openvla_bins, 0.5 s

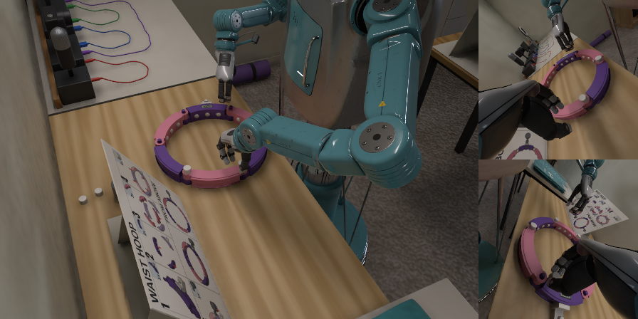R -36 -198 1357, 0 71 71, -17 70 -70, 13, tips 15 33 124, 21 60 125, 4 62 125. L -8 10 1099, 0 71 70, 61 56 -56, 32, tips 15 -23 124, 22 -70 126, 4 -71 126. Base. Camera 897, 0 -71 -70

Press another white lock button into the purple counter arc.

136 139 131 127 129 131 0 128 128 128 128 128 128 128 128 128 128 128 128 128 128 128 86 128 128 128 128 128 128 128 128 128 128 128 128
